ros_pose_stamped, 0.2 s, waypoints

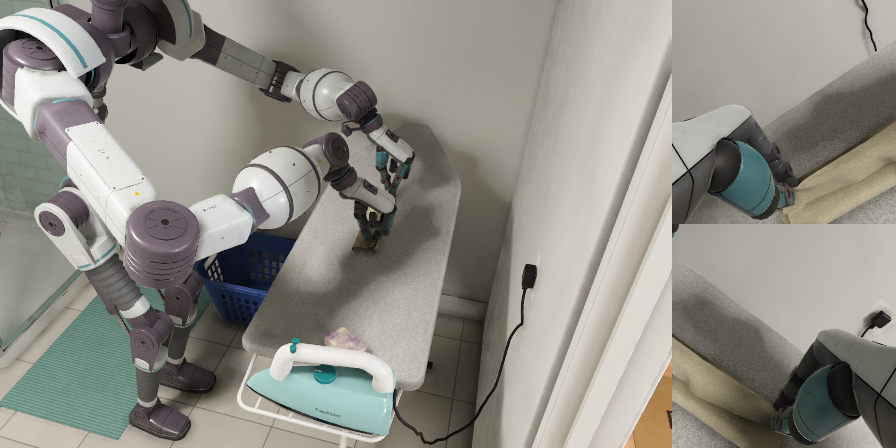R 707 -9 923, 1 -1 -100, 100 9 0, 0, tips 21 46 154, 27 63 155, 9 56 79. L 705 231 923, 0 0 -100, -100 1 0, 0, tips 20 -48 154, 31 -62 155, 9 -56 78. Camera 911 -1093 1755, -22 78 -59, 96 27 1
right_pose: {position: {x: 0.7066, y: -0.0089, z: 0.9232}, orientation: {x: 0.675, y: 0.738, z: 0.000, w: 0.004}}
right_gripper: {position: 0.0000}
right_thumb: {thumb_x: 0.0211, thumb_y: 0.0457, thumb_z: 0.1539}
right_index: {index_x: 0.0268, index_y: 0.0635, index_z: 0.1549}
right_middle: {middle_x: 0.0087, middle_y: 0.0557, middle_z: 0.0787}
left_pose: {position: {x: 0.7045, y: 0.2306, z: 0.9228}, orientation: {x: 0.703, y: -0.712, z: 0.001, w: 0.002}}
left_gripper: {position: 0.0000}
left_thumb: {thumb_x: 0.0199, thumb_y: -0.0479, thumb_z: 0.1536}
left_index: {index_x: 0.0306, index_y: -0.0621, index_z: 0.1548}
left_middle: {middle_x: 0.0089, middle_y: -0.0558, middle_z: 0.0785}

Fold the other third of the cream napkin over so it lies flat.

right_pose: {position: {x: 0.7099, y: -0.0091, z: 0.9112}, orientation: {x: 0.675, y: 0.738, z: 0.002, w: 0.005}}
right_thumb: {thumb_x: 0.0230, thumb_y: 0.0656, thumb_z: 0.1473}
right_index: {index_x: 0.0280, index_y: 0.0465, index_z: 0.1480}
right_middle: {middle_x: 0.0087, middle_y: 0.0557, middle_z: 0.0786}
left_pose: {position: {x: 0.7079, y: 0.2303, z: 0.9098}, orientation: {x: 0.703, y: -0.711, z: 0.003, w: 0.000}}
left_thumb: {thumb_x: 0.0227, thumb_y: -0.0657, thumb_z: 0.1475}
left_index: {index_x: 0.0282, index_y: -0.0462, index_z: 0.1480}
left_middle: {middle_x: 0.0089, middle_y: -0.0551, middle_z: 0.0786}
